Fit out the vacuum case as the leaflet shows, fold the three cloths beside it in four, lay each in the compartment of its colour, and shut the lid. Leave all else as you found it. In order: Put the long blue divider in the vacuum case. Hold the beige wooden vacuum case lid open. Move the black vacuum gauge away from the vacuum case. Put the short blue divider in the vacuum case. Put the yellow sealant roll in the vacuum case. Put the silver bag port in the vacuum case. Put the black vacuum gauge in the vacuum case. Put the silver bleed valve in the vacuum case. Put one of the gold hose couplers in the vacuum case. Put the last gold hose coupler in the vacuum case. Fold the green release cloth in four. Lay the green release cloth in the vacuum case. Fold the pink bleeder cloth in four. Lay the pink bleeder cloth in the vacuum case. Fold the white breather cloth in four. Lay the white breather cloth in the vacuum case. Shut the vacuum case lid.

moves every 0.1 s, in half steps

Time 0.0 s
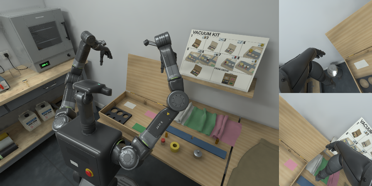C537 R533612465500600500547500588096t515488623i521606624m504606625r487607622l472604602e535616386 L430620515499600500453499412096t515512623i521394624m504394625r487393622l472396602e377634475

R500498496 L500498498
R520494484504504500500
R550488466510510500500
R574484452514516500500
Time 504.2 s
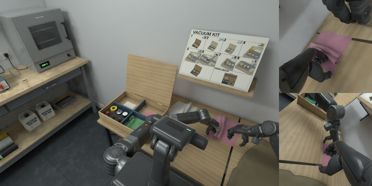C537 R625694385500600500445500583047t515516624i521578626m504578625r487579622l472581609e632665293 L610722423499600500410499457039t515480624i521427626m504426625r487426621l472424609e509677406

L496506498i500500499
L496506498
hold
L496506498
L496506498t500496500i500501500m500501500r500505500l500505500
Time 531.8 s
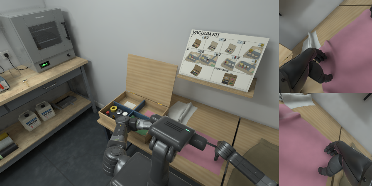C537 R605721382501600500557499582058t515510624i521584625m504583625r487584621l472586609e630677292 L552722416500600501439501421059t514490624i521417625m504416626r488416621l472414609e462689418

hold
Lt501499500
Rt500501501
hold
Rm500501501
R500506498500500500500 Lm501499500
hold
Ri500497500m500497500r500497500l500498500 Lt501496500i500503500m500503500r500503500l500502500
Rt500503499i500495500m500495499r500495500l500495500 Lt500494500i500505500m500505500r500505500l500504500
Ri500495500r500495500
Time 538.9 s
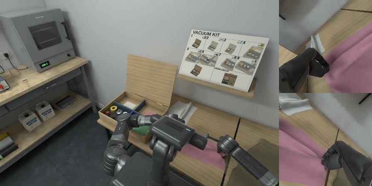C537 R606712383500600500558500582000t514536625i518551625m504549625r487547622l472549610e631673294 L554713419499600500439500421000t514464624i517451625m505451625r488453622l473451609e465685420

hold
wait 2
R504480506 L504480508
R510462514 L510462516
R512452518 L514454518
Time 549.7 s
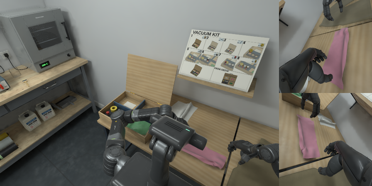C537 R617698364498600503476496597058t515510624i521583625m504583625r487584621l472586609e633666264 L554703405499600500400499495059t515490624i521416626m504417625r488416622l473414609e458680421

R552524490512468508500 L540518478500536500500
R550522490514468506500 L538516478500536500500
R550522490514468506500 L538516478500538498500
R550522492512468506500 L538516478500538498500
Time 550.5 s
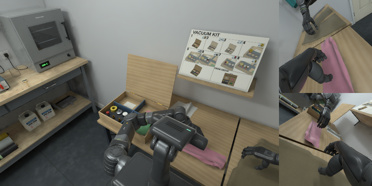C537 R639708361482597518438475574058t515510624i521583625m504583625r487584621l472586609e632675268 L571711396500600500411500546059t515490624i521416626m504417625r488416622l473414609e477684419

R546522492512470506500 L532514480500534500500
R526512496508480504500e500502540 L520506488500522498500
R506502498e500496516
hold
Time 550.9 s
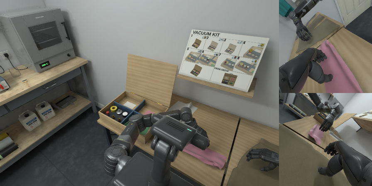C537 R645712360476595521429468563058t515510624i521583625m504583625r487584621l472586609e632677275 L576713393500600500421500561059t515490624i521416626m504417625r488416622l473414609e484685417

hold
hold
L500510500
L500520500
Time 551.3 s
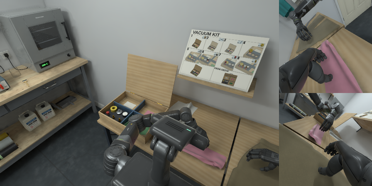C537 R645712360476595520429469563058t515510624i521583625m504583625r487584621l472586609e632677275 L576714393501600500420500560059t515490624i521416626m504417625r488416622l473414609e484686417

L500524500
L500524500
L498524500
L498522500
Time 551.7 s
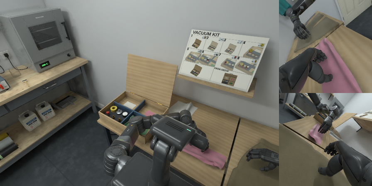C537 R645712360476595520429469563058t515510624i521583625m504583625r487584621l472586609e632677275 L576719393501600500420500561059t515490624i521416626m504417625r488416622l473414609e483688416

L498512500
hold
hold
hold
L498500500
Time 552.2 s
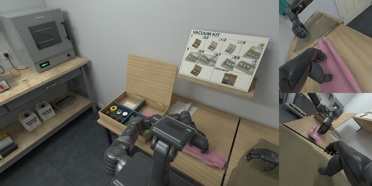C537 R645712360476595520429469563058t515510624i521583625m504583625r487584621l472586609e632677275 L576721393501600500420500560059t515490624i521416626m504417625r488416622l473414609e483689415

L498504500
L498506500
L496506500
R498498500 L496508500
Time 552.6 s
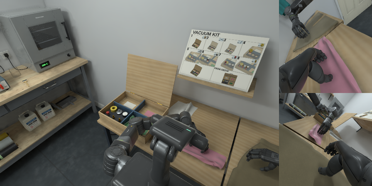C537 R645711360476595520429469563058t515510624i521583625m504583625r487584621l472586609e632677275 L577722393501600500420501560059t515490624i521416626m504417625r488416622l473414609e483690415

Lt500499500
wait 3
Lt500494500i500505499m500505500r500505500l500505500
L498506500498500502500i500505500
Li500505500r500505500
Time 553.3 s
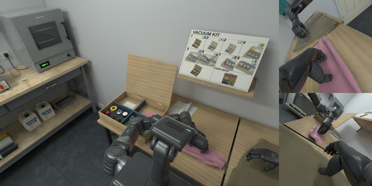C537 R645712360476595520429469563058t515510624i521583625m504583625r487584621l472586609e632677276 L577722393500600500420500560055t515489624i521420625m504420625r488420622l473419609e483690415

L496504500i500505500m500505500r500505500l500504500
Lt500495500i500505500r500505500l500505500
Lt500495500i500505500m500505500r500505500
Lt500495500i500505500m500504500r500505500l500504500
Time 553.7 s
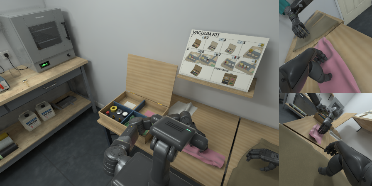C537 R645712360476595520429469563058t515510624i521583625m504583625r487584621l472586609e632677276 L577722393500600500420500560047t514486624i521424625m504424625r488425622l473424609e483690415

Lt501495500i500505500m500504500r500505500l500505500
Lt501495500i500505500m500504500r500505500
Lt501495500i500505500m500504500r500505500l500505500
Lt500495500i500505500m500504500r500505500l500505500
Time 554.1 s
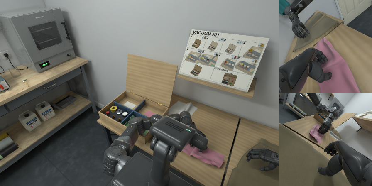C537 R645712360476595520429469563058t515510624i521583625m504583625r487584621l472586609e632677276 L577722393500600500420500560039t515483624i521429625m504429625r488431622l473429609e483690415

Lt500495500i500505500m500504500r500505500l500505500
Lt500495500i500505500m500504500r500505500l500505500
Lt500494500i500505500m500504501r500505500l500505500
Lt501494500i500506500m500504501r500505500l500505500
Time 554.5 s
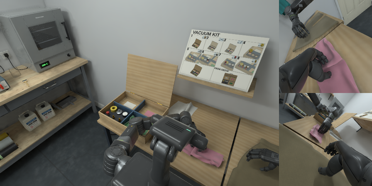C537 R645712360476595520429469563058t515510624i521583625m504583625r487584621l472586609e632677276 L577722393500600500420500560031t514480624i521434626m504434625r488437622l472435609e483690415

Lt501494500i500506500m500504500r500505500l500505500
Lt501494500i500506500m500505500r500505500l500505500
L496506500t500494500i500506500m500505500r500506500l500505500
Lt500493500i500507500r500506500l500505500
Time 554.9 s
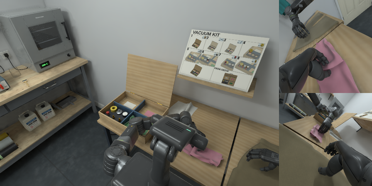C537 R645712360476595520429469563058t515510624i521583625m504583625r487584621l472586609e632677276 L577721393500600500420501560020t515475625i521440626m504439625r488443622l472441609e483690415

Lt500492499i500507499m500505500r500506500l500505500
Lt500492499i500508499m500505500r500506500l500506500
L496506500t500493500i500508499m500505500r500506499l500506500
Lt500498500i500507499m500505500l500505500
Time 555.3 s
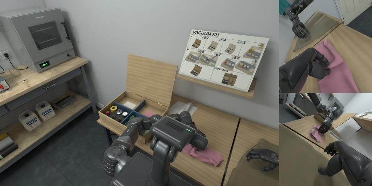C537 R645712360476595520429469563058t515510624i521583625m504583625r487584621l472586609e632677276 L577721393500600499420501560010t515470625i521446626m504445625r488450622l472448610e484690415

Li500507498m500505500
Li500503499m500506500
Lm500506499r500501500
Lt501494499i499502500m500501500
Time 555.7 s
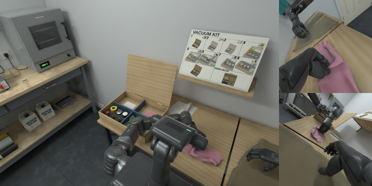C537 R645712360476595520429469563058t515510624i521583625m504583625r487584621l472586609e632677276 L577721393500600500420501560007t514472625i522449626m504450626r488453621l472451609e484690415

Lt501485497i499507498m500502499
Lt502477493i498511495m501504497
Lt503472490i498514494m501506497
L494504502
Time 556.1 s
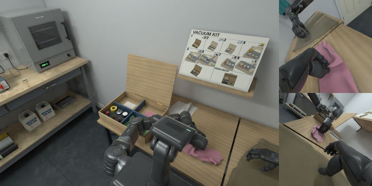C537 R645712360476595520429469563058t515510624i521583625m504583625r487584621l472586609e632677276 L577721393500600500420501560001t514466624i519450625m504450625r488453621l472451609e484690415

L494498502
L494494504502500502500m500506497
L494490502
L496484500502500500500i503515494m500507497
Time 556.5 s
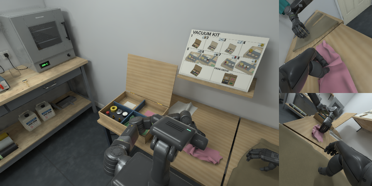C537 R645712360476595520429469563058t515510624i521583625m504583625r487584621l472586609e632677276 L576721393499600500420499560000t513465624i517450625m504450625r487453621l472451609e484689415

L496476500
L498470500
L498468500t505475491
L498468500
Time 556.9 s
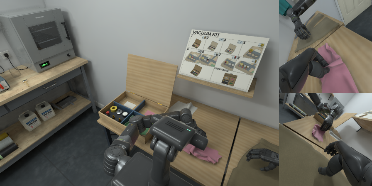C537 R645712360476595520429469563058t515510624i521583625m504583625r487584621l472586609e632677275 L576715393500600501420499560000t513466624i517451625m504450625r487453621l472451609e484686416

L498468500
L498470500
L498482500m501507496
hold
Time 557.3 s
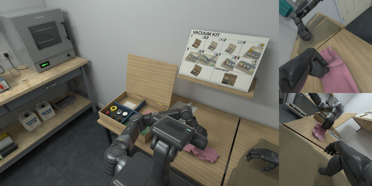C537 R645712360476595520429469563058t515510624i521583625m504583625r487584621l472586609e632677275 L576710394500600501420499560000t513465625i517451625m504450626r487453621l472451609e485684417

hold
hold
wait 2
L498480498
L498460498
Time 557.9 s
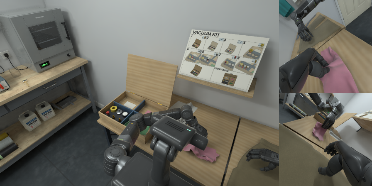C537 R645712360476595520429469563058t515510624i521583625m504583625r487584621l472586609e632677276 L576708394500600501420499560000t513465625i517451625m504450626r487453621l472451609e485683417

L498448500
L498452500
L498452500
L500452498
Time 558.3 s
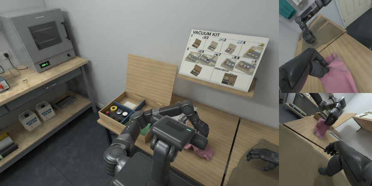C537 R645712360476595520429469563058t515510624i521583625m504583625r487584621l472586609e632677275 L576698394500600501420499560000t513465625i517451625m504450626r487453621l472451609e487678417

L498450500
L498450500
L496446504e508464502
L496438506
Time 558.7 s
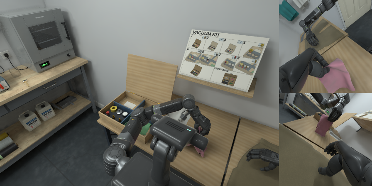C537 R645712360476595520429469563058t515510624i521583625m504583625r487584621l472586609e632676275 L576687394500600501420499560000t513465625i517451625m504450626r487453621l472451609e489672418

L496432508
L496434508
L496436508
L496440508
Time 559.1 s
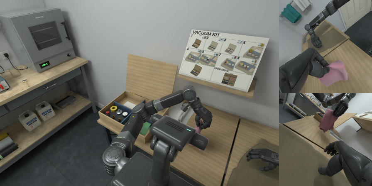C537 R645712360476595520429469563058t515510624i521583625m504583625r487584621l472586609e632676276 L576674396500600501420499560000t513465625i517451625m504450626r487453621l472451609e491664418

L496460506
hold
hold
hold
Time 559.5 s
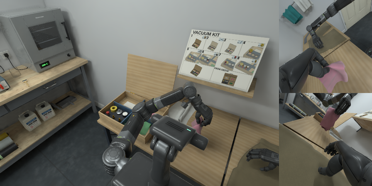C537 R645712360476595520429469563058t515510624i521583625m504583625r487584621l472586609e632676276 L576671397500600501420499560000t513465625i517451625m504450626r487453621l472451609e492661417

hold
hold
hold
hold
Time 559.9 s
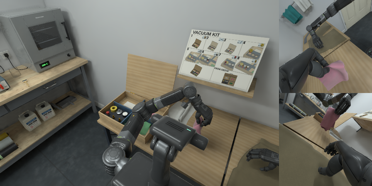C537 R645712360476595520429469563058t515510624i521583625m504583625r487584621l472586609e632676276 L576671397500600501420499560000t513465625i517451625m504450626r487453621l472451609e492661417

hold
hold
hold
hold
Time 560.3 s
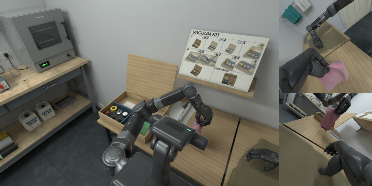C537 R645712360476595520429469563058t515510624i521583625m504583625r487584621l472586609e632676276 L576671397500600501420499560000t513465625i517451625m504450626r487453621l472451609e492661417

hold
hold
hold
hold
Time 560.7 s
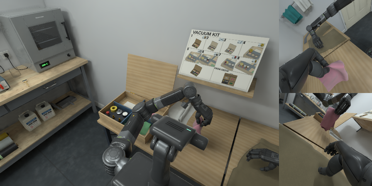C537 R645712360476595520429469563058t515510624i521583625m504583625r487584621l472586609e632676276 L576671397500600501420499560000t513465625i517451625m504450626r487453621l472451609e492661417

hold
hold
hold
hold
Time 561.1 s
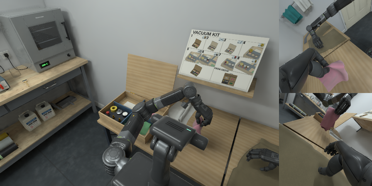C537 R645712360476595520429469563058t515510624i521583625m504583625r487584621l472586609e632676276 L576671397500600501420499560000t513465625i517451625m504450626r487453621l472451609e492661417

hold
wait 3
B500507500
B501522500
B502537499
